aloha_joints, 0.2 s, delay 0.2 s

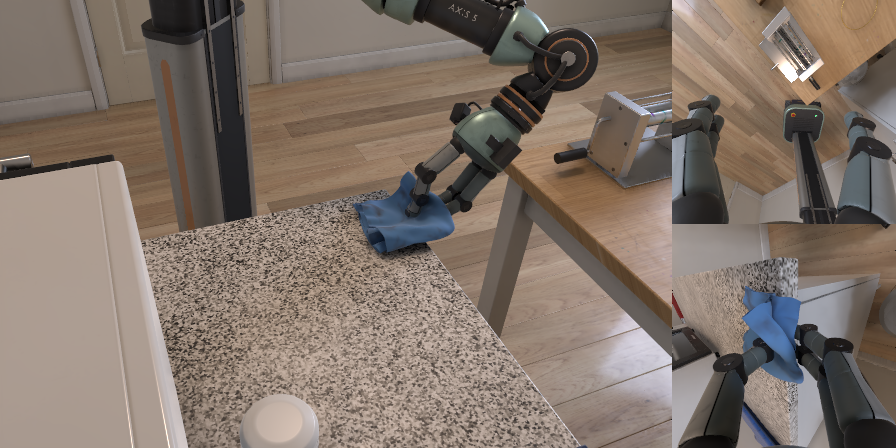R joints 30 -3 44 -31 -106 -43, 443 -323 16, -48 -48 -74, 52 52 -68, 0, tips 0 -9 148, 12 7 148, -12 6 149. L joints 57 0 59 0 -115 90, 657 238 291, 0 0 -100, 0 -100 0, 126, tips 0 75 145, 12 -74 147, -12 -74 147. Torso joints 920. Camera 580 -924 474, -31 72 -63, 91 41 2
[0.992, -0.001, 1.023, -0.002, -2.014, 1.571, 1.00, 0.000, 0.075, 0.145, 0.012, -0.074, 0.147, -0.012, -0.074, 0.147, 0.526, -0.047, 0.761, -0.544, -1.842, -0.745, 0.00, 0.000, -0.009, 0.148, 0.012, 0.007, 0.148, -0.012, 0.006, 0.149, 0.920]

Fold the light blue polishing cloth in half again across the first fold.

[0.992, -0.001, 1.023, -0.002, -2.014, 1.571, 1.00, 0.000, 0.075, 0.145, 0.012, -0.074, 0.147, -0.012, -0.074, 0.147, 0.524, -0.045, 0.766, -0.544, -1.843, -0.747, 0.00, 0.000, 0.007, 0.140, 0.012, -0.005, 0.142, -0.012, -0.008, 0.142, 0.920]
